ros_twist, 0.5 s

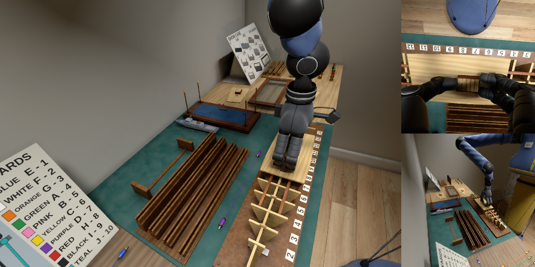R 522 -112 101, 0 0 -100, 20 98 0, 39, tips 0 -31 158, 15 30 159, -15 30 160. Base. Camera 571 337 509, 34 -73 -59, -93 -34 -12

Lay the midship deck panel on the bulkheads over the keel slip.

twist: {linear: {x: 0.000, y: -0.002, z: -0.018}, angular: {x: 0.00, y: 0.00, z: -0.02}}
gripper: {position: 0.024}
thumb: {thumb_x: 0.000, thumb_y: 0.000, thumb_z: 0.000}
index: {index_x: 0.000, index_y: 0.000, index_z: 0.000}
middle: {middle_x: 0.000, middle_y: 0.000, middle_z: 0.000}
cmd_vel: {linear: {x: 0.000, y: 0.000}, angular: {z: 0.000}}
